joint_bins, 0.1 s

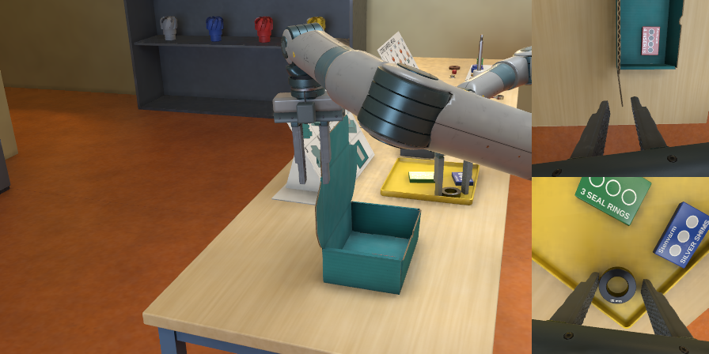R joints 84 76 -94 139 -99 85 -59, 388 -365 797, 0 0 -100, -85 -52 0, 68. L joints 117 35 -102 91 115 -95 -27, 611 201 1047, -5 0 -100, -99 -13 5, 35. Torso joints 596. Base. Camera 282 1271 1511, 35 -86 -38, -93 -35 -5

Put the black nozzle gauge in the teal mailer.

128 128 128 128 128 128 128 119 128 128 128 128 128 128 128 69 128 128 128 128
